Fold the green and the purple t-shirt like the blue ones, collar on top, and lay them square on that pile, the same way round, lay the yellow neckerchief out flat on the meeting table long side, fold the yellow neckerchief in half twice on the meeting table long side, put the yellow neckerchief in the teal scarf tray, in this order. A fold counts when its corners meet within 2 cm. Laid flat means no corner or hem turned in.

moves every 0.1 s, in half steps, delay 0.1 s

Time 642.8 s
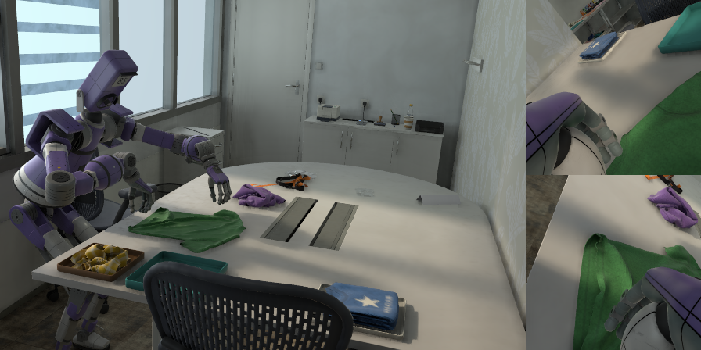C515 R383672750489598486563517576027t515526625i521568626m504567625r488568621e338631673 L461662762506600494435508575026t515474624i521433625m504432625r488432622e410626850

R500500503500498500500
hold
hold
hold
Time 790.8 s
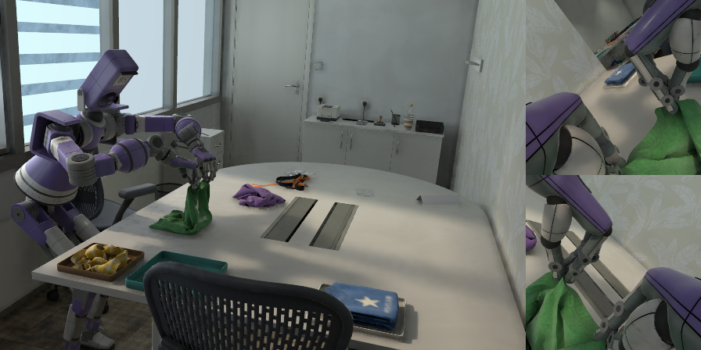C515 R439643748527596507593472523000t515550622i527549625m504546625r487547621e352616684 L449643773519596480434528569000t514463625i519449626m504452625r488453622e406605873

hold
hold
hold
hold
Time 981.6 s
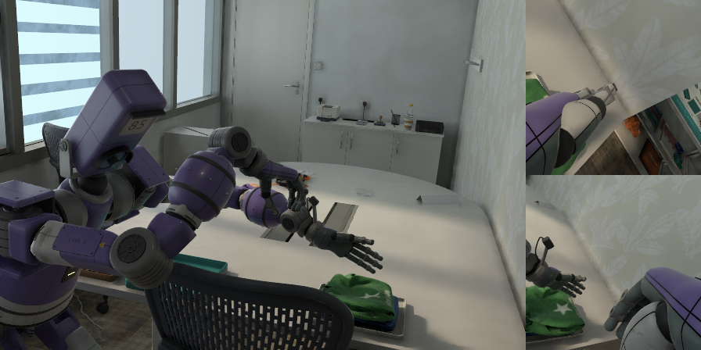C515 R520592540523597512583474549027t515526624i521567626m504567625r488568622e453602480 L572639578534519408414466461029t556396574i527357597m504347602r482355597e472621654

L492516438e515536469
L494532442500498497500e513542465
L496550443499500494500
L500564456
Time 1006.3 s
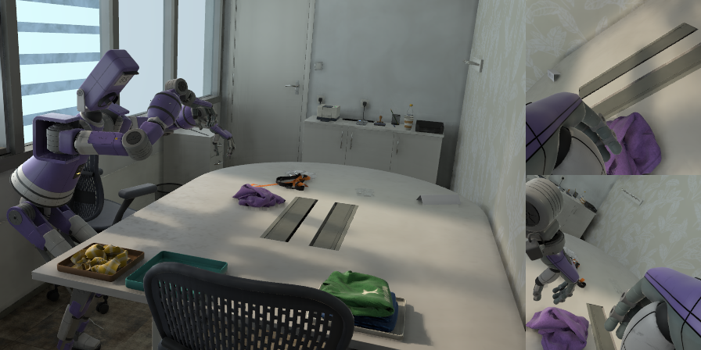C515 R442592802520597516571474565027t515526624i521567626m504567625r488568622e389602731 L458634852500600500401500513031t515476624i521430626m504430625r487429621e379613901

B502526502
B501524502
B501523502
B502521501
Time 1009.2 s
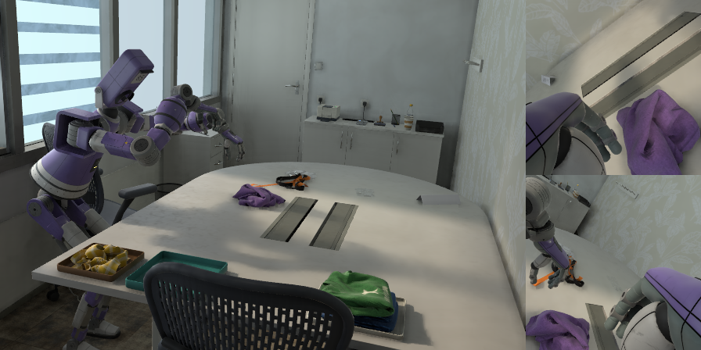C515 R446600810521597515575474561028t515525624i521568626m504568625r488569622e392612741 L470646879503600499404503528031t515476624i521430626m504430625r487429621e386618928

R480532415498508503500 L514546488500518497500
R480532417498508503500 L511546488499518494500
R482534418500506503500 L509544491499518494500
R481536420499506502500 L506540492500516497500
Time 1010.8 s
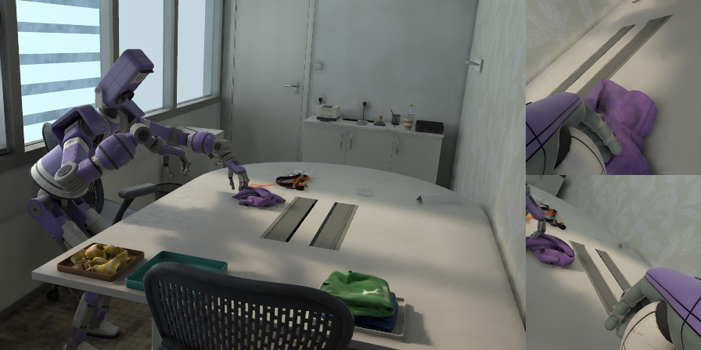C515 R424631744521597512585476548028t515525624i521568626m504568625r488569622e336631701 L475679872508599494421510561031t515476624i521430626m504430625r487429621e387631923

L500500500
hold
hold
hold
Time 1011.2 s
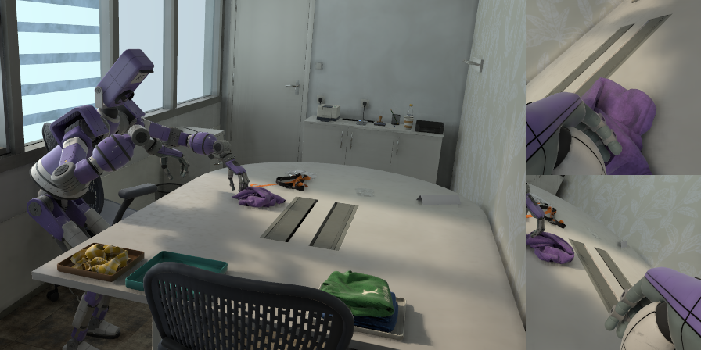C515 R423632742522597512585476547028t515525624i521568626m504568625r488569622e335631701 L475680872508599494421510561031t515476624i521430626m504430625r487429621e387631923

L502514501
L502530501
L503536500
L502532501
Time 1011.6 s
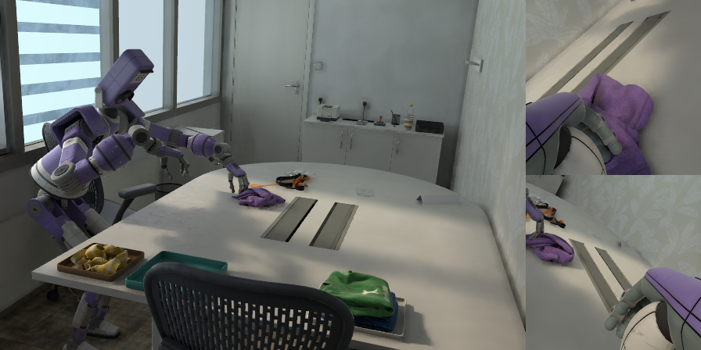C515 R423632742521597512585476547028t515525624i521568626m504568625r488569622e335631701 L476685872508599494422510561031t515476624i521430626m504430625r487429621e387633922

L500520500
hold
hold
Lt500498500i500504500m500503500r500502500
Lt500495500i500506500m500505500r500504500
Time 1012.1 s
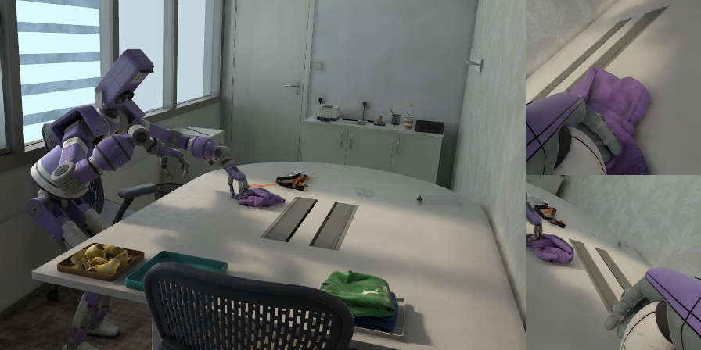C515 R423632742521597512585476547028t515525624i521568626m504568625r488569622e335631701 L476688872508599494421510561031t515476624i521430626m504430625r487430621e387634921

Li500506500r500504500
Lt500496500i500506500m500505500r500504500
Lt500496500i500507499m500505500r500504500
Li500507499m500505500r500504500
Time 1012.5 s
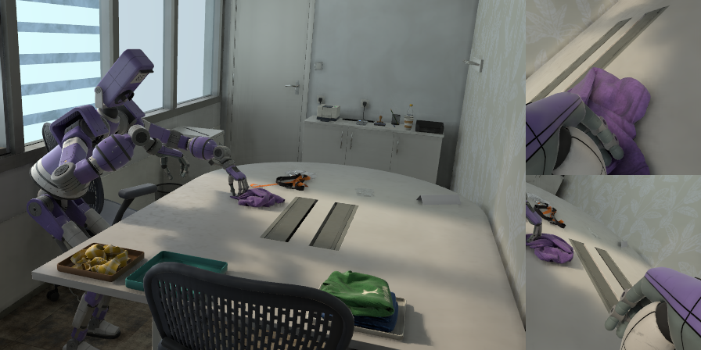C515 R423632742521597512585476547028t515525624i521568626m504568625r488569622e335631701 L476688872508599494422510561019t515471624i521438626m504436625r487435621e387634921

Lt500496500i500506500m500505500r500504500
Lt500496500i500505500m500505500r500504500
Lt500496500i500505500m500505500r500504500
Lt500496500i500506500m500505500r500504500
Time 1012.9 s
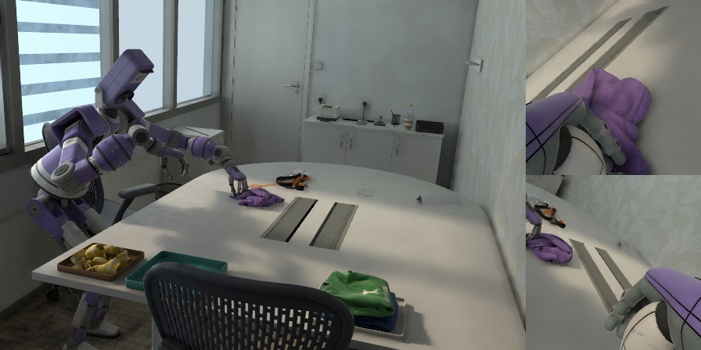C515 R423632742521597512585476547028t515525624i521568626m504568625r488569622e335631701 L476688872508599494421510561007t515466624i521445626m504442625r487440621e387634921

Lt500496500i500506499m500505500r500504500
Lt500496500i500507498m500505500r500504500
Lt499495500m500505500r500505500
Lt500495500m500505500r500505500
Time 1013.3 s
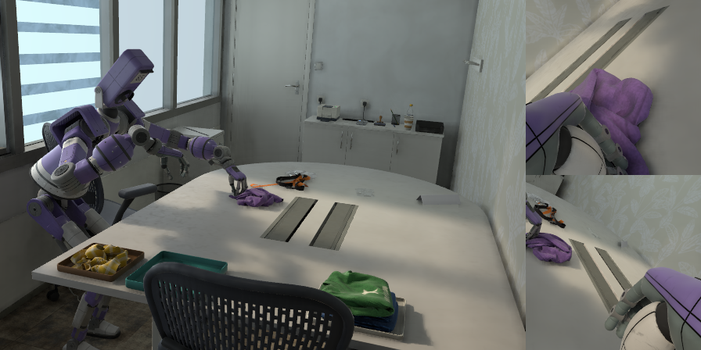C515 R423632742521597512585476547028t515525624i521568626m504568625r488569622e335631701 L476688872508599494421510561000t515462625i522451625m504449626r487445621e387634921

Lt500494500m500504500r500505500
Lt500493499r500505500
L500496500t500493499
L498488499498500499500t501491497i499504499m500503499
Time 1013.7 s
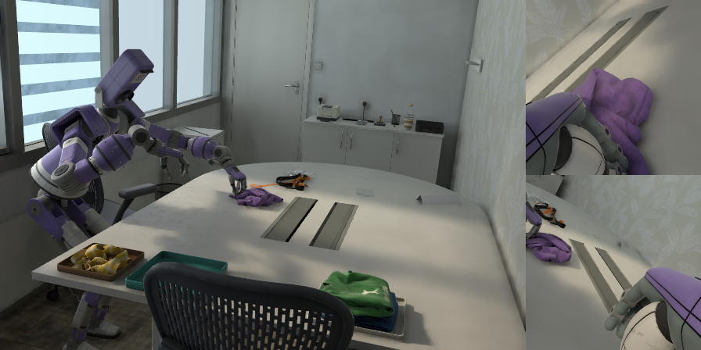C515 R423632742521597512585476547028t515525624i521568626m504568625r488569622e335631701 L476688872508599494421510561000t514459625i522450625m504452626r487451622e387634921

L500478497496500495500t502480492i498510496m500506497
L500470497496500495500t504471486i497517493m501509495
L500466497495502494500t504471486i497518492m501509495
L501464496493504493500m501509495
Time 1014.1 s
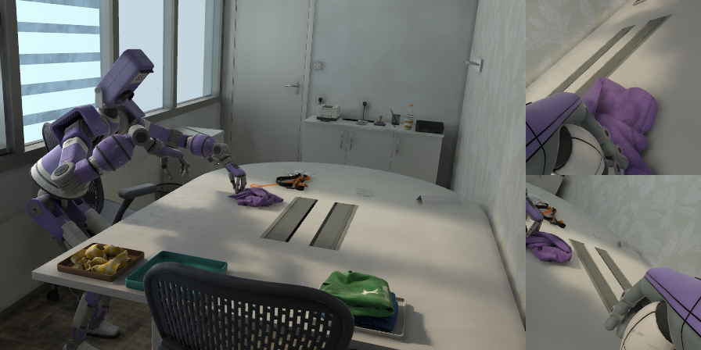C515 R423632742521597512585476547028t515525624i521568626m504568625r488569622e335631701 L476682871511599492422514561000t514455624i522451625m504453626r487453621e386633922

L500464493493504493500
L501464491495502494500
L503468492495502494500t502503501i499498501m502496500r500496500
L505474493495502494500
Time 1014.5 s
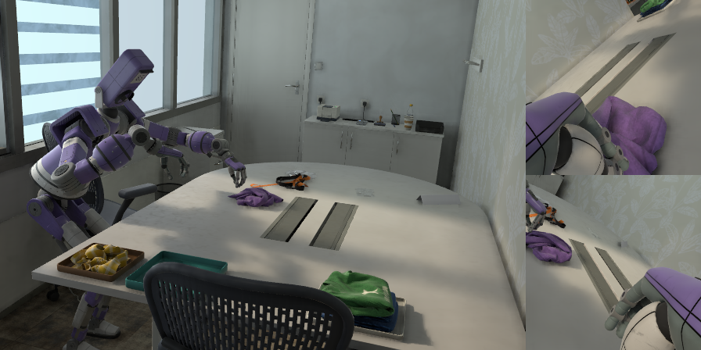C515 R423632742521597512585476547028t515525624i521568626m504568625r488569622e335631701 L476676870516598487424520562000t513454624i523452625m502454626r487453621e385631924

L503482495498502496500
hold
Lt502492497i499504498m500502498
Lt502490497i499505498
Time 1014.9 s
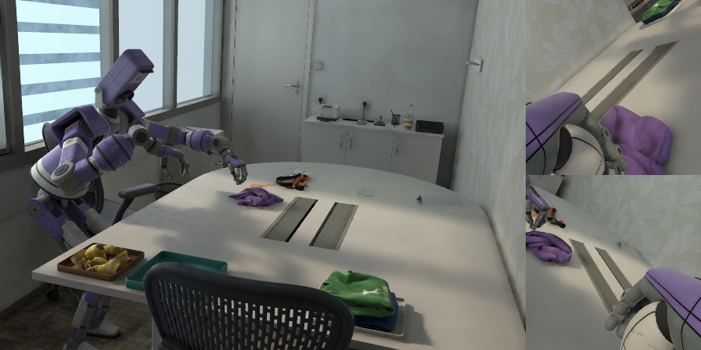C515 R423632742521597512585476547028t515525624i521568626m504568625r488569622e335631701 L477671869518597485426524562000t514458625i522449626m504450626r487449621e384631925

Lt502490497
Lm500502499
Lt502493498i499502499m500501500
Lt502494498
Lt503493498
Lt503490496i500504498m500503498
Lt503489496
Lm501502499
Lt503492498i499503499
hold
Lt503489496i499504498
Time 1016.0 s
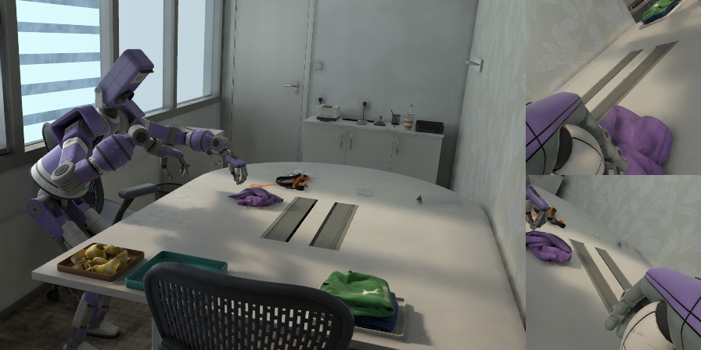C515 R423632742521597512585476547028t515525624i521568626m504568625r488569622e335631701 L477672869518597485426524562000t513458625i521451625m504450625r487449621e384631925

Lt503487495i500506497m500503498
Lt503487495
Lt503489496i499505498m500503499
Lt503491497i499503498m500502499
Li499503499
Lt503489496i500504498
Lt503487495i499506497m500503498
Lt503487495i499506497
Lt503489497i499504498m500503499
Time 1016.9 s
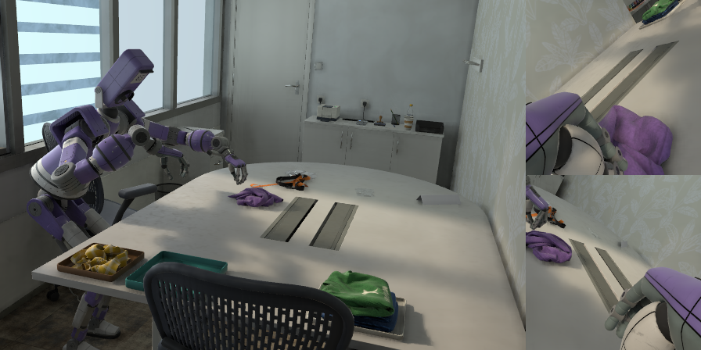C515 R423632742521597512585476547028t515525624i521568626m504568625r488569622e335631701 L477672869518597485426524562000t512457624i521452625m504450625r487449621e384631925

Lt504484494i499506497m501504498
Lt504486495i500505498m501504499
Li500505498m501503499
Lt504489496i500504498
Lt503495499i499500500m500501499
Li499501499
Lt503492498m500502499
Lt504486495i500506497m500504498
Lt503487496i500505498
Lt503493498i500502499m500502499
Lt503497499i500499500m500501500
Lt503499500i500498501
Lm500500499
L500504503502496501500t502505500i500492501m500493500r500493501
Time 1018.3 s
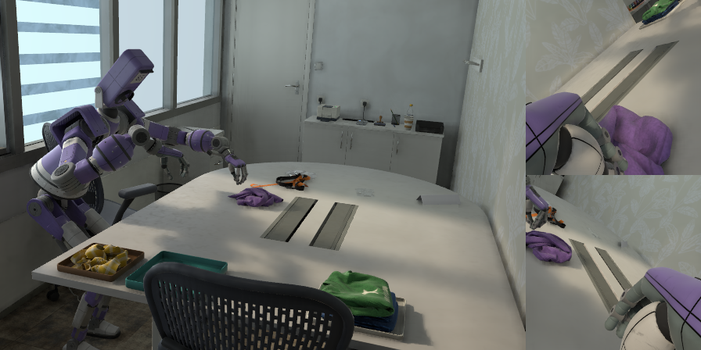C515 R423632742521597512585476547028t515525624i521568626m504568625r488569622e335631701 L477672869518597485426524562000t513458625i521452625m504449626r487449621e384631925

L503506507502494504500t502516500i500484501m500487500r500487501
L503510510504490505500t502522500i501478500m500478500r500478500
L502512511504488505500i500482499m500484500
L500514510505488506500t500509499i499489498m500490500
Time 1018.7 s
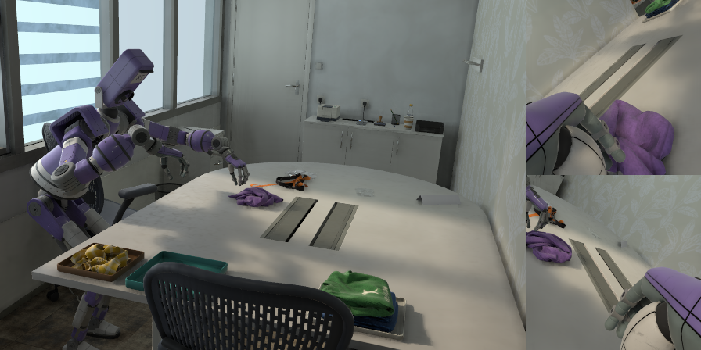C515 R423632742521597512585476547028t515525624i521568626m504568625r488569622e335631701 L477673870517598487422521559021t515472625i522436627m504435625r487435622e385631925

L500514507504488508500i499496499
L501516506504488508500
L501516506505490506500
L501516506504492505500e504496498
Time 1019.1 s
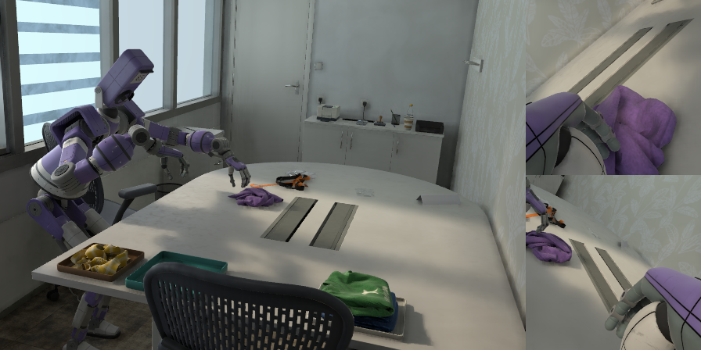C515 R423632742521597512585476547028t515525624i521568626m504568625r488569622e335631701 L477676872513599491417516553040t515480624i521426625m504426625r487425622e385631924

L502516504502494504500
L502516504502496504500
L500518503502496504500
L500514503503496502500
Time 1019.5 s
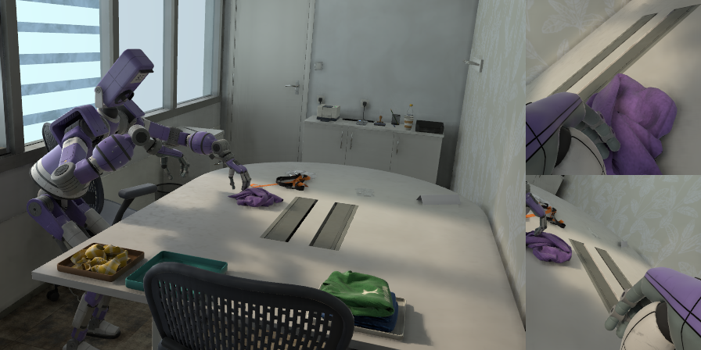C515 R423632742521597511585476547028t515525624i521568626m504568625r488569622e335631701 L477679873509599494413511549040t515481624i521425625m504426625r487425622e387631923

L500510500
hold
L500502500500498500500
hold
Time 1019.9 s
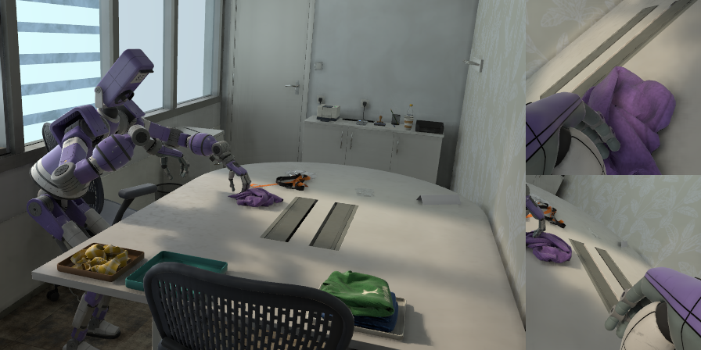C515 R423632742521597512585476547028t515525624i521568626m504568625r488569622e335631701 L477682873508600496412509547040t515481624i521425625m504426625r487425622e387632922

hold
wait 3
L500504500
L502510501
L501514498
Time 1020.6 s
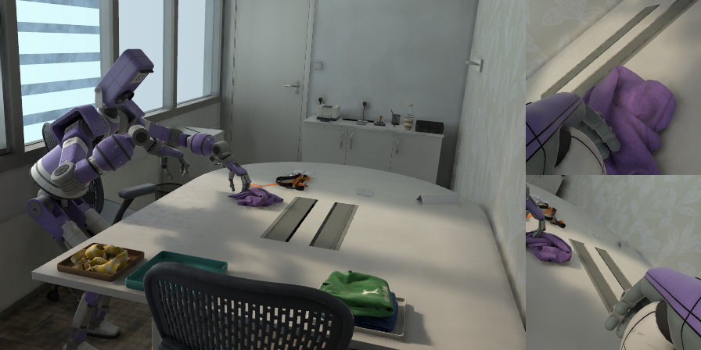C515 R423632742521597512585476547028t515525624i521568626m504568625r488569622e335631701 L477682873508600496412509546040t515481624i521425625m504426625r487425622e387632922

L501518498
L500520500
L500520500
L498516499
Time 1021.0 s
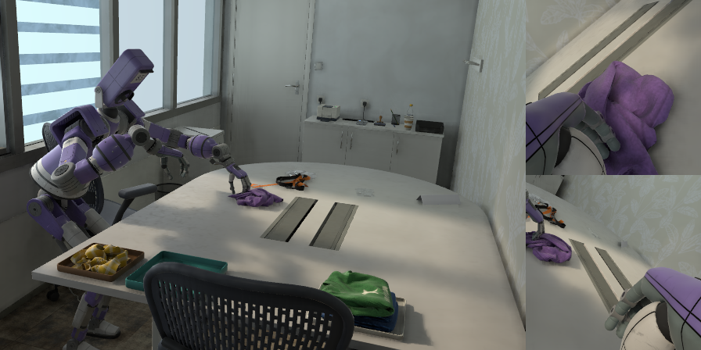C515 R423632742521597512585476547028t515525624i521568626m504568625r488569622e335631701 L477686873508600496412509546040t515481624i521425625m504426625r487425622e387634921

L498514499
hold
hold
Lm501499500
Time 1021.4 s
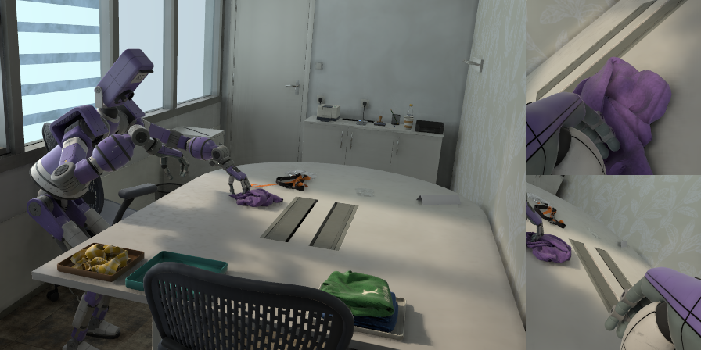C515 R423632742521597512585476547028t515525624i521568626m504568625r488569622e335631701 L477688873508600496412509546040t515481624i521425625m504425625r487425622e387634921

hold
L500504500t500496500i500504500m500503500r500504500
Lr500505500
Lt500496500i500505500m500504500r500505500
Lt500497500i500505500m500504500r500505500
Lt500497500i500505500m500504501r500505500
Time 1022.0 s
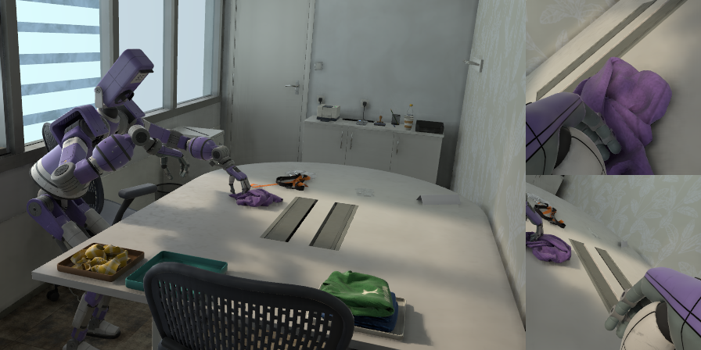C515 R423632742521597512585476547028t515525624i521568626m504568625r488569622e335631701 L477688873508600496412509546033t515477624i521429625m504428625r487430622e387635921

Lt500497500i500505500m500504501r500506500
Lt500497500i500505500m500504500r500506500
Lt500497500i500505500m500505500r500506500
Lt500496500i500505500m500505500r500506500
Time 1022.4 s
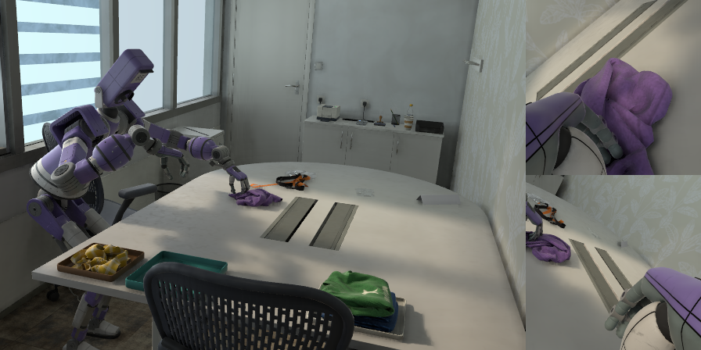C515 R423632742521597512585476547028t515525624i521568626m504568625r488569622e335631701 L477688873508600496412509546024t515473624i521436625m504434625r487438622e387635921

Li500505500m500504500r500506500
Lt500496500i500506500m500504500r500506500
Lt499496500i500506499m500504500r500506500
Lt499496500i500506499m500504500r500506499
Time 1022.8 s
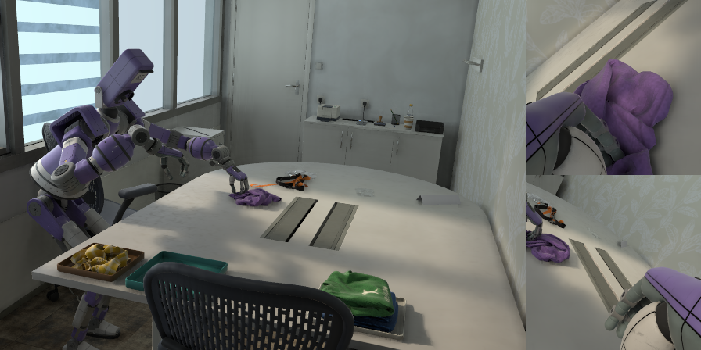C515 R423632742521597512585476547028t515525624i521568626m504568625r488569622e335631701 L477688873508600496412509546014t516470624i521442626m504439625r487445622e387635921

Lt500495500i500506500m500504501r501507499
Lt500495500m500504501
Lt500494500i500506500m500504501
Lt500493500i500506499m500505500r500502500
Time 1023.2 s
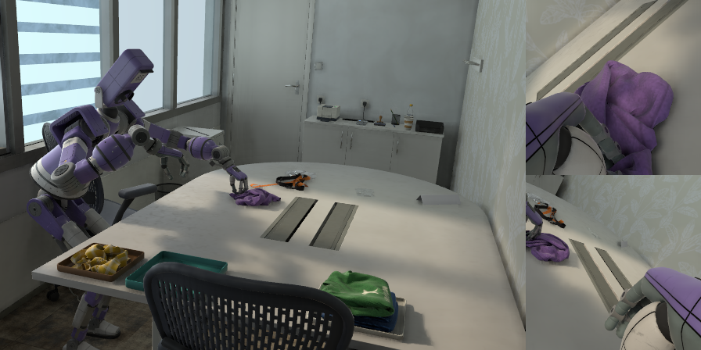C515 R423632742521597512585476547028t515525624i521568626m504568625r488569622e335631701 L478688873509600496412509546006t515467625i521447626m504443625r488451622e387634921

Lt500492499m500506499
L499500502t500492498i500505498m500502499
L498490499500502500500t501481493i499512495m500505497
L500476497498504496500t503471488i498518492m501508496
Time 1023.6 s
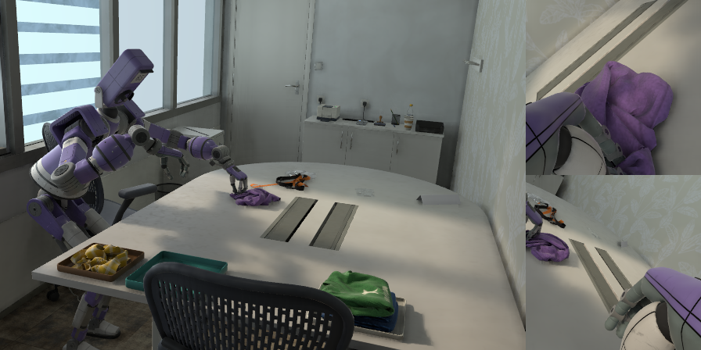C515 R423632742521597512585476547028t515525624i521568626m504568625r488569622e335631701 L477687873508600496412509547002t515465626i522449626m504446625r488453622e387634921

L501466498496504495500t503467485i497520491m501509496
L501462498495504494500i497520491
L501460496496504492500
L499462492497504493500
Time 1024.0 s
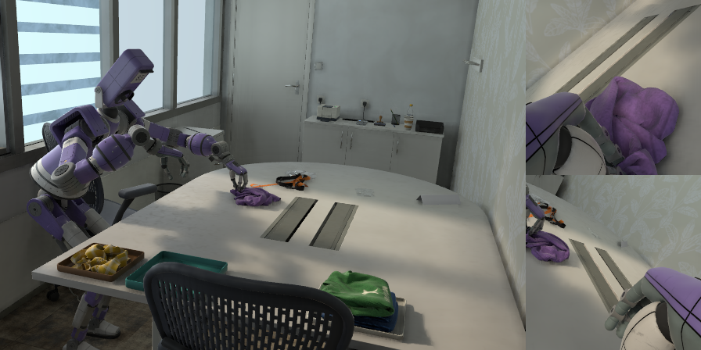C515 R423632742521597512585476547028t515525624i521568626m504568625r488569622e335631701 L478680872512599493414514549001t515464625i521449626m504448625r488453622e386632923

L500462490495506494500
L501470491496504495500
L501476491498502496500
L501486496497502498500
